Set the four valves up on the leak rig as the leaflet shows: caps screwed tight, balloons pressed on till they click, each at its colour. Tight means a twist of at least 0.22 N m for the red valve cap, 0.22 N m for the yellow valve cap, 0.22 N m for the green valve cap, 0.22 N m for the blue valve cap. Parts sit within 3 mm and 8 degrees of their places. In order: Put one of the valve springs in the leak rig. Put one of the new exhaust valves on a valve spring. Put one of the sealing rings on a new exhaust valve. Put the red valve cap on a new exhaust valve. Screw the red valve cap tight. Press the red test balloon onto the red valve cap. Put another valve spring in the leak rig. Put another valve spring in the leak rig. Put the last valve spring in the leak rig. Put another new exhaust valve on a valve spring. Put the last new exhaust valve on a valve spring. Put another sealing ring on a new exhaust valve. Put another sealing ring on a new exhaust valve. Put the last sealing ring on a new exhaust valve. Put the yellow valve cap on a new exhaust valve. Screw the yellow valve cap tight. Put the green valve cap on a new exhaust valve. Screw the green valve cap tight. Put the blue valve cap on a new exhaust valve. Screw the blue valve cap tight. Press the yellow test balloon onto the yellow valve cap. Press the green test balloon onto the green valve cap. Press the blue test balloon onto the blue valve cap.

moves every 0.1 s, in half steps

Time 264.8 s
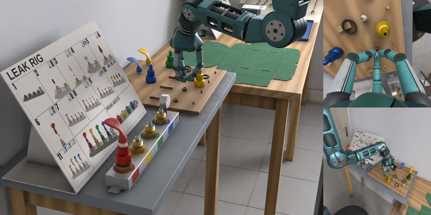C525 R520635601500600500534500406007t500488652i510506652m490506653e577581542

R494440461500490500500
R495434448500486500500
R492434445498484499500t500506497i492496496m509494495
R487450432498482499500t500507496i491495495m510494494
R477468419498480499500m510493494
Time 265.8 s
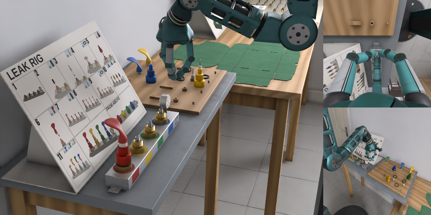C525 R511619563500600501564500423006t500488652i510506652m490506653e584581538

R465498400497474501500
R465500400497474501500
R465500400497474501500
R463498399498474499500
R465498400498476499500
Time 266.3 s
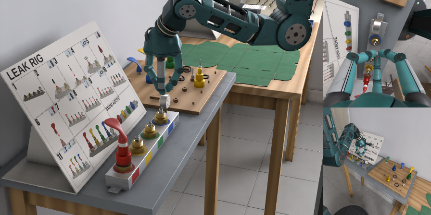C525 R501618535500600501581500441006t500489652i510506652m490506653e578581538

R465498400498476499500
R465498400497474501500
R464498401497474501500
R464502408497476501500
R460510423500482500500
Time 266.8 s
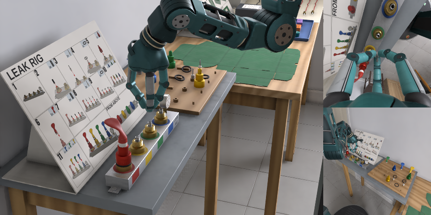C525 R493619510500600500592500460006t500489652i510506652m490506653e567579531

R459520440500486500500
R465524458
R476526473497494501500
R490522487
R499516497t500504499i494496497m507495496
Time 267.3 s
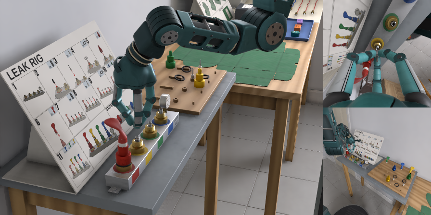C525 R486625502500600500594500466006t500489652i510506652m490506653e560577527

R502508501m507495496
Rm507495496
Rt500505498m507495496
hold
hold
R500504500504500502500
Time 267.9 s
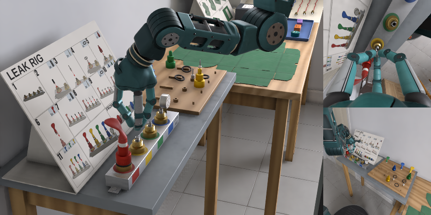C525 R486625502500600500594500466006t500488652i510506652m490506653e561578527

R501508498510500502500
R502512496514500503500
R500516496516500504500
R502518496513500505500
R501516498507500503500
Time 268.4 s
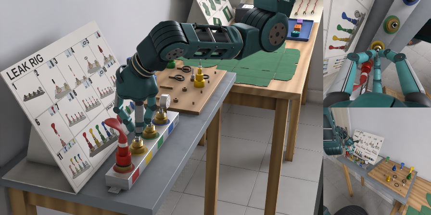C525 R487629502497599511594507466006t500488652i510506652m490506653e561577525

R500514500
R499514502m507494496
R499512502
R500508500m507494496
Rm507494496
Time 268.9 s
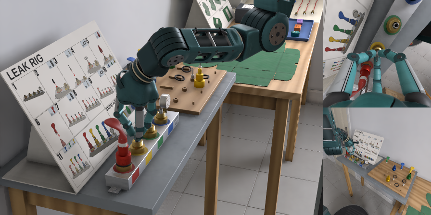C525 R486632502497599512594507466006t500488652i510506652m490506653e561577525

Rm507494496
R500502500m507494496
Rm507494496
Rt500504498i495497498m505496497
Rt500501499i498499499m502499499
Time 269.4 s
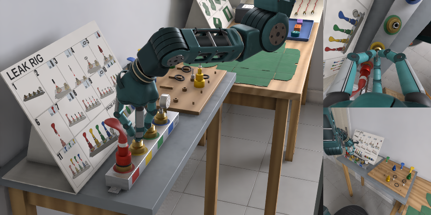C525 R487632502496599511594507466007t500488652i510506653m490506653e561577525

Rt500499500i501500500m499500500
Rt500499500i501501500m499501500
Rt500498500i502501500m498501500
Rt500497500i502501500m498501500
Rt500494500i505503500m495503500
Rt500494500i506503500m494504500
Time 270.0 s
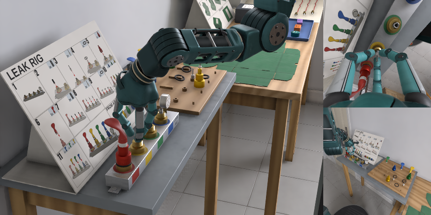C525 R486632502497599511594507466012t500485653i512507653m488507653e561577525

hold
hold
hold
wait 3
R500498500
R500492500
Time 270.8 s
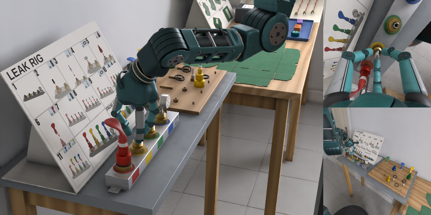C525 R487632502497599511594507466024t500480652i518510653m482510653e561577525

R500482500
R500470500498500499500
R501464503496500498500
R498462504491500496500
R498462506484500496500
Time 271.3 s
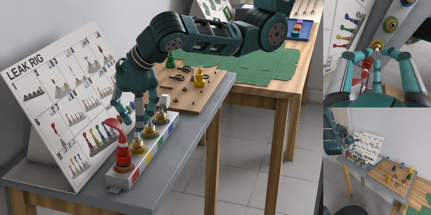C525 R486624502498600507594504466024t500480652i518510653m482510653e560577525

R498468504484500496500
R500478504489500495500m500500499
R499490502
hold
hold
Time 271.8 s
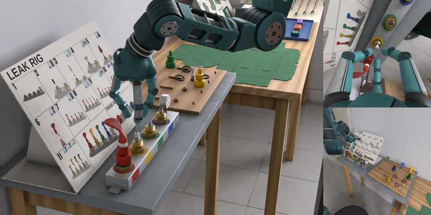C525 R486620502500600500594500466024t500480652i518510653m482510652e559577526

hold
R512498513500502500500
R524498531500506500500
R537498552500510500500
R544496567500514500500
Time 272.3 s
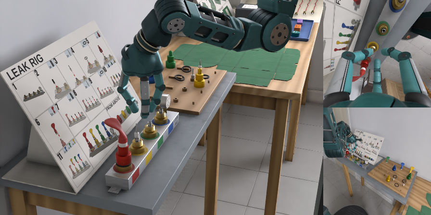C525 R492619510500600500592500461024t500480652i518510653m482510652e564579529

R543498585500518500500
R539500596500522500500
R537502601500526500500
R534502602500526500500
R535502600503526499500
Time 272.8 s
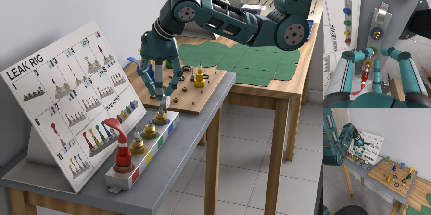C525 R501619535500600499582499443024t500480652i518510653m482510652e577581537

R535502600503526499500
R535502600503526499500
R532500602502526501500
R534502602502526501500
R534502602502526501500
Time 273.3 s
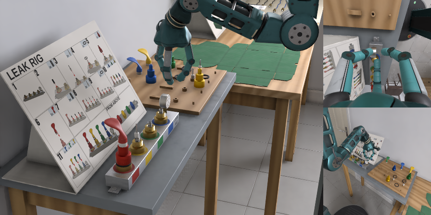C525 R510620561499600499567500426024t500480652i518510653m482510652e584581538

R534502602503526499500
R532500602501526498500
R532500602501526498500
R534502602503524499500
R534502602503524499500
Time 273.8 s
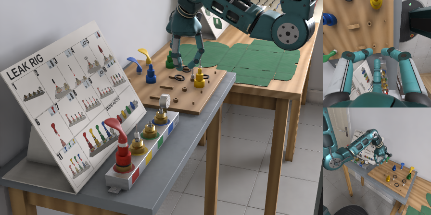C525 R518620584500600499550499414024t500480652i518510653m482510652e581581538

R534500602503526499500
R534498602503526499500
R532502602503526499500
R525514592502522501500
R519526581502518501500
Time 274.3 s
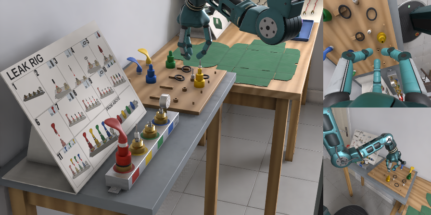C525 R526621609500600499530499405024t500480652i518510653m482510652e574580546

R515534571503516499500
R510536560503514499500
R505538536
R501540513
R500534500
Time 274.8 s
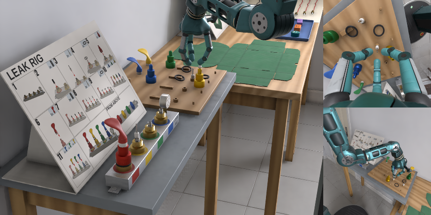C525 R528631622500600500521500402024t500480652i518510653m482510652e571579552

R501522498500502500500
R501510498
R500504500
hold
hold
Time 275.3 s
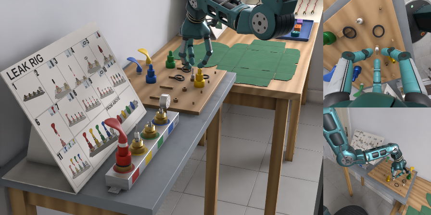C525 R528634622500600500520500402024t500480652i518510653m482510652e571579552

R500510500
R500520500
R500530500
R499536502
R499532502
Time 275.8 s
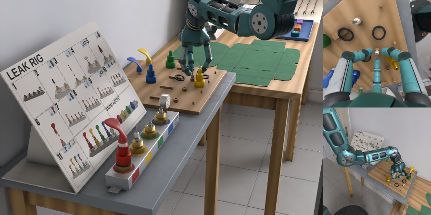C525 R528640622500600499520499402024t500480652i518510653m482510652e571579552

R499524502
hold
R500504500
hold
hold
Rt500505500i495497500m504498500
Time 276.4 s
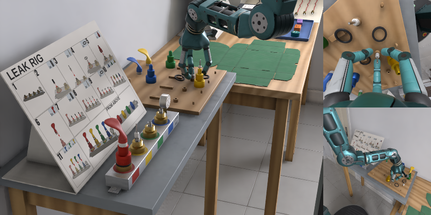C525 R528643622500600500520500402024t500480652i517510653m482510652e571579552

hold
R503500499t500505500
Rt500505500i495497500m504498500
Rt500505500i495497500m504498500
Rt500505500i495497500m504498500
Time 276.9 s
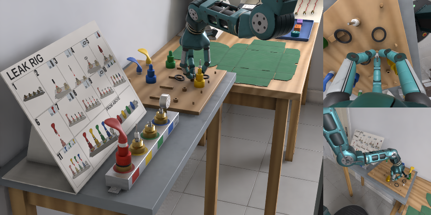C525 R528642622500600500520500402009t500488653i510506653m487507653e571579552

Rt500505500i495497499m504498500
Rt500502499i496498498m503498499
Rt500505497i493496495m507496496
Rt500507495i489494493m511494493
Ri492495495m509495495
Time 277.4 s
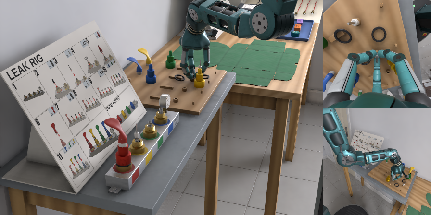C525 R528643622500600500520500402006t500489652i508505652m488507652e571579552

Rt500506497
hold
hold
R500490500
R500480500
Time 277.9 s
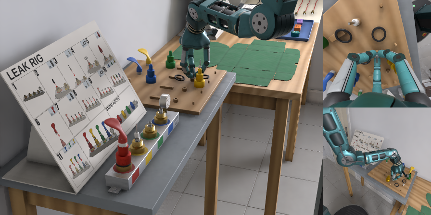C525 R528642622500600500520500402006t500489652i508505652m488507652e571579552

R500468500
R500462500t500504498i494497497m507496496
R500458500
R498456499i494497497
R497456492500498500500i494497497
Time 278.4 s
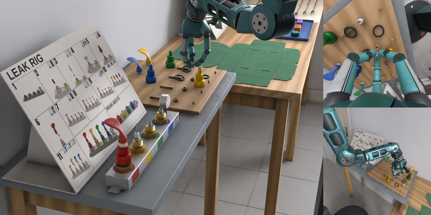C525 R528632622500600500520500402006t500489652i509505652m488507652e571579552

R497456481
R496454457500496500500
R491454436500496500500
R484464418500496500500t500506497i493497496m508495495
R477476409498494499500i492496496m509494495
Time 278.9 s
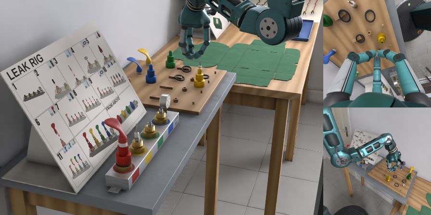C525 R526621607500600501524501403006t500489652i509505652m488507652e574580546

R471488402498494499500t500507496i491495495m510494494
R467494400498494499500i491496495
R464498397498494499500t500507497
R463498399498492499500
R465498400498492499500
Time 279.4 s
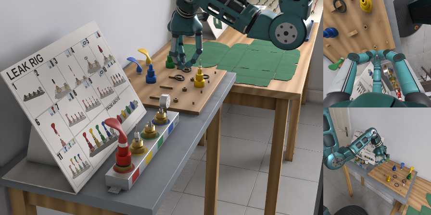C525 R517619581500600501530500405006t500489652i508505652m488507652e580581539

R465498400497494501500
R466498398497494501500
R467498396498492499500
R465496395498492499500
R465498395498494499500
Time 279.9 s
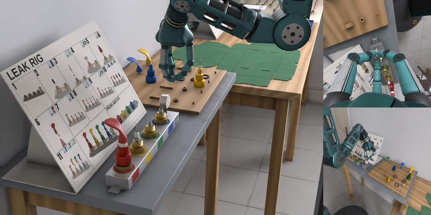C525 R509618555500600501535500407006t500489652i508505652m488507652e579581538

R464498397497494501500
R464498397497494501500
R463500401498492499500
R463502405i492496496m509493495
R459510421498494499500i492496496m509493495
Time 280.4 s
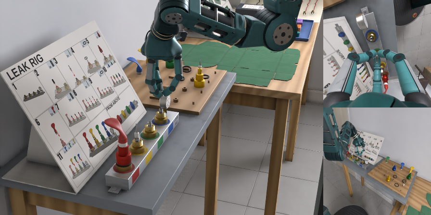C525 R500618530500600501540500408006t500489652i508505652m488507652e568580534

R458520438i492496496m509493495
R466526456m510493494
R475526471i492496496m510493494
R487522484499498502500i492496495m510493494
R495518496i492497495m510493494
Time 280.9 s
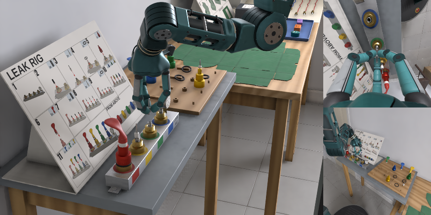C525 R494624521500600500542500409006t500489652i508505652m488507652e561578530

Ri492497496m510493494
Rt499506497i494498497m508494495
R500500500t499505498i496499498m507494496
Ri495498498m507494496
Ri495498498m507494496
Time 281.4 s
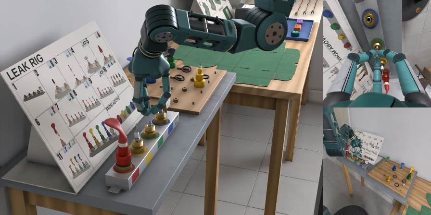C525 R494625521500600500542500409006t500489652i509505652m488507652e561578530

R500504500i495498498m507494496
R502510501i495498497m508494495
R502516501t499505497i494498497m508494495
R502518501i494498497m508494495
R500516500t499506497i494498497m508493495
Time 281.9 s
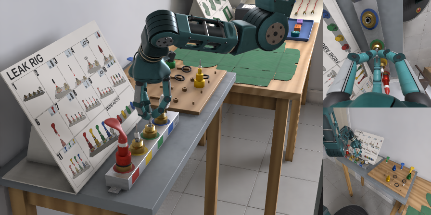C525 R494628521500600500542500409006t500489652i509505652m488507652e562578530

R499514502i494498497m508493495
R499512502t499506497i494498497m508493495
R500512500t499506497i494498497m509493495
R500510500t499506497i494498497m509493495
R498506499t499506497i493497497m509493495
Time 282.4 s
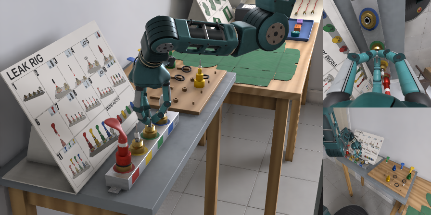C525 R494631521500600500542500409006t500489652i509505652m488507652e562578530

R500504500i493497497m509493494
Rt499507497i493497497m509492494
Rt499507497i493497497m510492494
Ri493497496m509493494
Rt499505497i495498497m507494496
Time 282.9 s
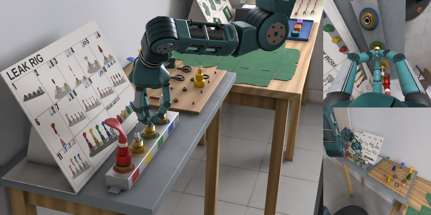C525 R494632521500600500542500409006t500490652i508505652m488507652e562578530

Rt500502499i498499499m502498499
Rt500499500i501500500m499500500
Rt500499500i501501500
Rt500498500i502501500m499501500
Rt500497500i502501500m498501500
Rt500493500i506504500m495503500
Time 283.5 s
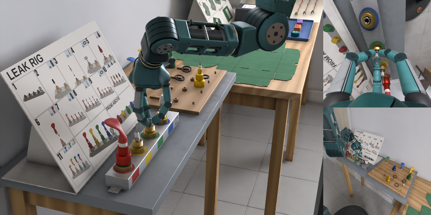C525 R494632521500600500542500409012t500486652i511506652m486508652e562578530

Rt500493500i507504500m494503500
Rm496502500
Rm499500500
hold
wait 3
R500498500
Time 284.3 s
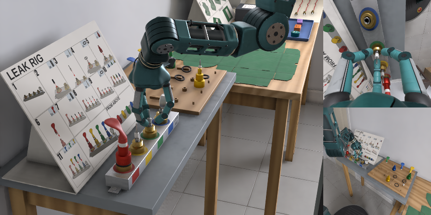C525 R494632521500600500542500409024t500480652i517510652m482510652e562578530

R500492500
R500482500
R498472499
R498464499
R500460500
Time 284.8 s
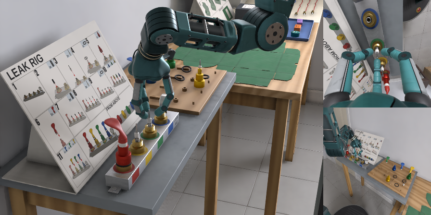C525 R494626521499600500542500409024t500480652i517510652m482510652e562578530

R502462501
R500470500
R500478500
R500488500
hold
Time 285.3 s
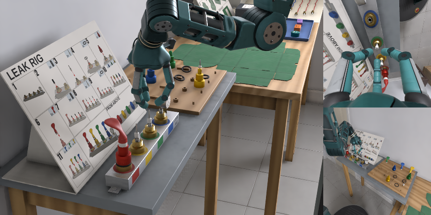C525 R494620521500600500542500409024t500480652i517510652m482510652e561578529

hold
R511498515
R524498531500502500500
R537498552500504500500
R545496566500506500500
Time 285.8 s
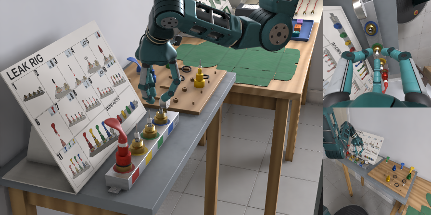C525 R499619528500600500541500409024t500480652i517510652m482510652e565579532

R543498585500506500500
R539500596501508498500
R537502601501508498500
R534502602500510500500
R534504602502510501500
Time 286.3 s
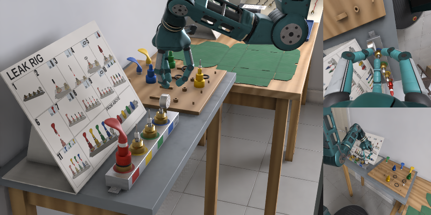C525 R509619553500600499534499406024t500480652i517510652m482510652e577581538

R534502602502508501500
R536502603503508499500
R534502602502510501500
R534502602502510501500
R533500604503508499500
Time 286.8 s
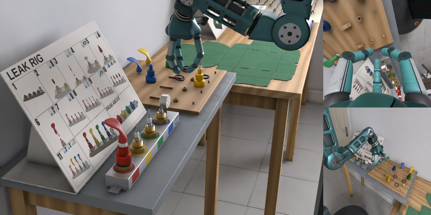C525 R517620579500600499526499403024t500480652i517510652m482510652e581581539

R531498603503508499500
R531498603503508499500
R535500605502510501500
R536502603502510501500
R536502603503510499500
